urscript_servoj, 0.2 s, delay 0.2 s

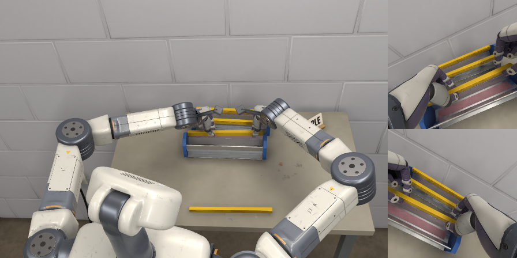R joints 103 45 -111 86 83 -43 47, 678 -203 79, -2 22 -98, 100 8 0, 3, tips 16 31 125, 17 54 125, 7 44 65, -10 42 57, -22 41 52. L joints 92 13 -97 79 60 -59 87, 667 -60 73, 3 -30 -95, -100 -8 0, 3, tips 16 -32 124, 16 -55 126, 6 -45 63, -10 -43 56, -22 -42 51. Torso joints 655. Camera -312 -242 1155, 66 17 -73, 16 -98 -8
servoj([1.7928, 0.7785, -1.9349, 1.5017, 1.4524, -0.7464, 0.8218]) # right
rq_move(247) # right
set_thumb([0.016, 0.031, 0.125]) # right
set_index([0.017, 0.054, 0.125]) # right
set_middle([0.007, 0.044, 0.065]) # right
set_ring([-0.010, 0.042, 0.057]) # right
set_little([-0.022, 0.041, 0.052]) # right
servoj([1.6144, 0.2346, -1.6971, 1.3764, 1.0389, -1.0321, 1.5156]) # left
rq_move(248) # left
set_thumb([0.016, -0.032, 0.124]) # left
set_index([0.016, -0.055, 0.126]) # left
set_middle([0.006, -0.045, 0.063]) # left
set_ring([-0.010, -0.043, 0.056]) # left
set_little([-0.022, -0.042, 0.051]) # left
set_torso([0.655])

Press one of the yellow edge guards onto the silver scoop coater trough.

servoj([1.7514, 0.7889, -1.9250, 1.4846, 1.4676, -0.7069, 0.7980]) # right
rq_move(255) # right
set_thumb([0.016, 0.035, 0.124]) # right
set_index([0.017, 0.051, 0.124]) # right
set_ring([-0.011, 0.042, 0.058]) # right
set_little([-0.021, 0.041, 0.053]) # right
servoj([1.6211, 0.2076, -1.7296, 1.3518, 1.0484, -1.0345, 1.5139]) # left
rq_move(255) # left
set_thumb([0.017, -0.041, 0.122]) # left
set_index([0.018, -0.046, 0.123]) # left
set_little([-0.021, -0.041, 0.052]) # left
set_torso([0.652])
